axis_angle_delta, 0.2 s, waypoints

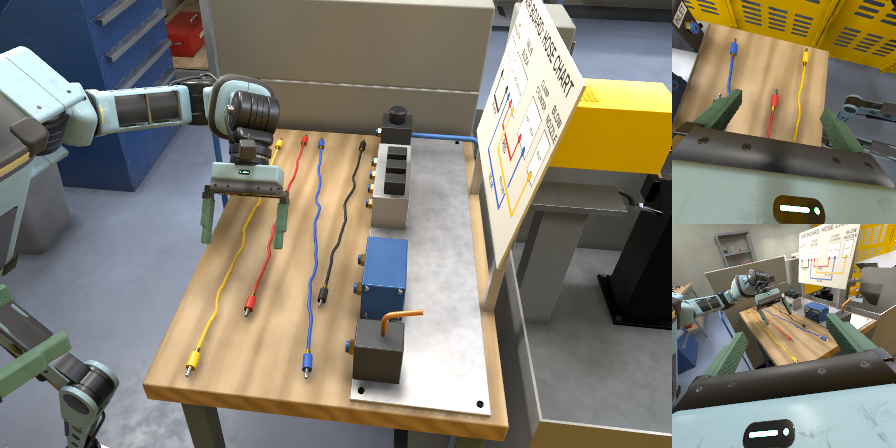R 471 -105 259, 22 97 -7, 97 -22 6, 110. L 504 238 115, 22 -66 -72, -96 -29 -3, 110. Base. Camera 920 -319 700, -32 71 -63, 91 41 1

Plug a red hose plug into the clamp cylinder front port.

right position: 0.0 0.0 0.0
left position: 0.3 0.8 -1.8; rotation: 0.81 0.58 0.09 2.6
base: 0.0 0.0 0.0
